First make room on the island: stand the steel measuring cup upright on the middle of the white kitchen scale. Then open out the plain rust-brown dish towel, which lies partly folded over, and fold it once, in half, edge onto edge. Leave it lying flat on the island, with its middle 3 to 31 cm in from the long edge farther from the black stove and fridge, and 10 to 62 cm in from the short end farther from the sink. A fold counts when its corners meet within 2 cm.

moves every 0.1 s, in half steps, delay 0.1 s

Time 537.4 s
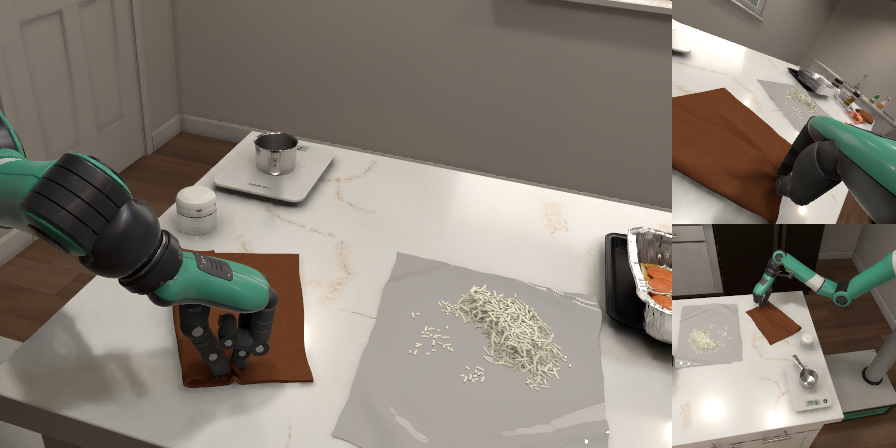C533 R480629378503600500596497527000t521546653i525567656m509556579

R500500500
hold
hold
hold
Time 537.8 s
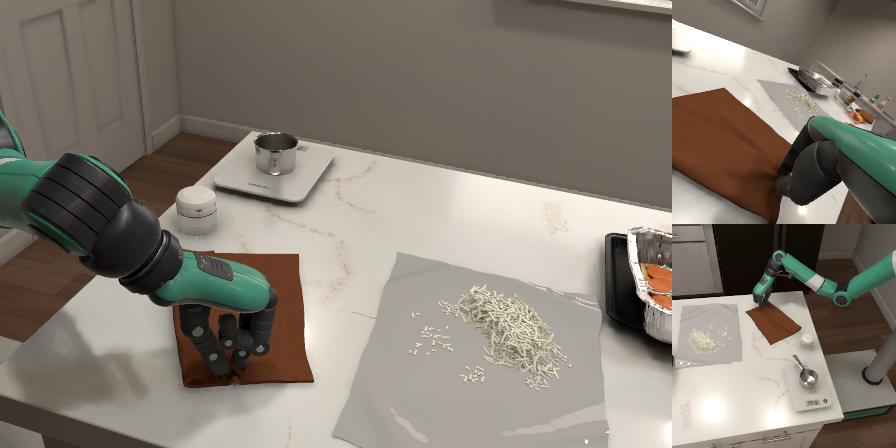C533 R480629378502600500596498527000t521545653i525567656m509556579

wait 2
Ri503481493
R502500501t502509497i502489496m500499503
R504500501t501494499i499510500m500500507
R505502504t501483500i498520500m500499512
R506500502t501481500i497524500m500498510
R506500502t500483500i498518498
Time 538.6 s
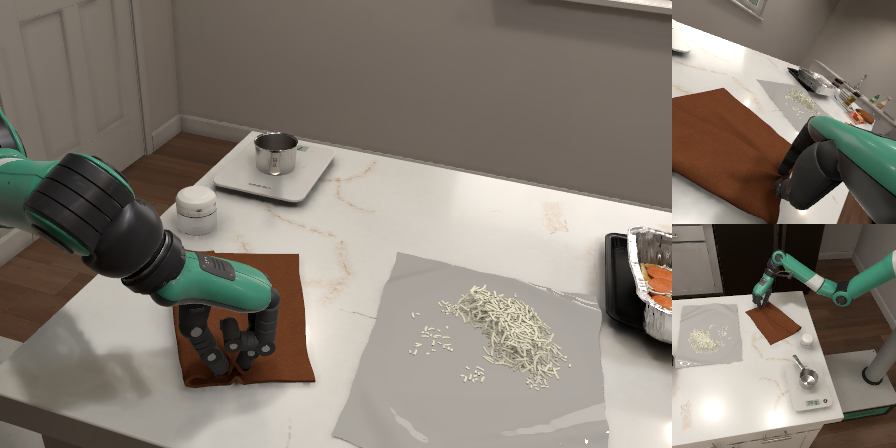C533 R481629378502600500596498527017t522532653i523585656m509554590

R508500502t500489500m500500503
R508500502t500493500i500500499
R506500502i500497501
R506502502t500499500
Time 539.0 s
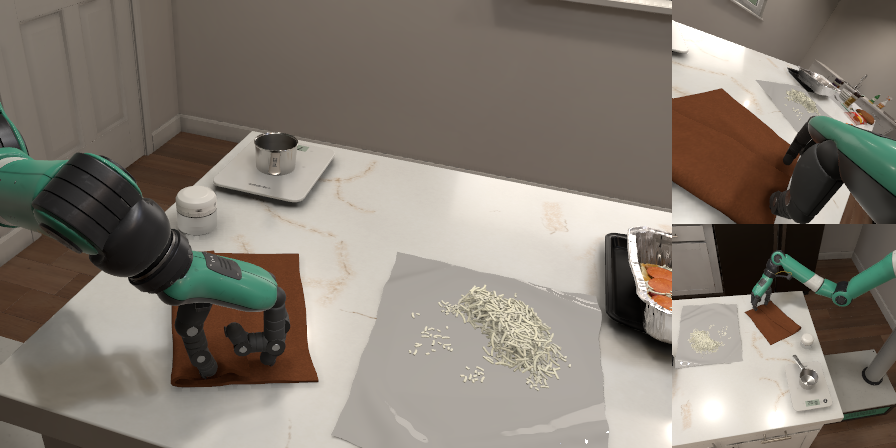C533 R482629379502600500596498528031t521522653i522592654m509554593

R506502502t500501500
R506502502t500502500
R506502502t500504500
R506502502t500504500
